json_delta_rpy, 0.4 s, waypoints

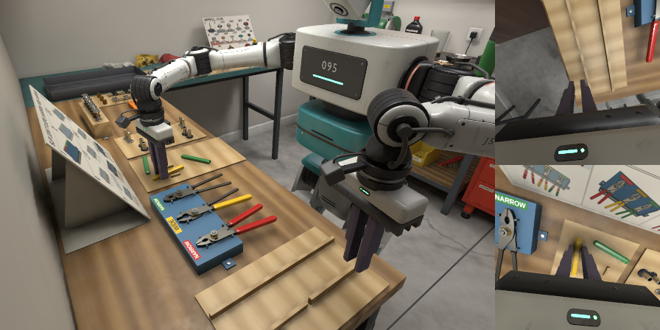R 529 -259 21, 0 0 -100, 14 -99 0, 21. L 402 328 113, 0 0 -100, -13 -99 0, 15. Base. Camera 763 508 521, -50 -69 -53, -81 58 1

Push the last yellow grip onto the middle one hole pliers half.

{"right": {"position": {"x": 0.3, "y": 0.1, "z": -0.1}, "grip": 0.00}, "left": {"position": {"x": -0.3, "y": -0.2, "z": 0.0}}, "base": {"forward": 0.0, "left": 0.1, "turn_left": 0.0}}
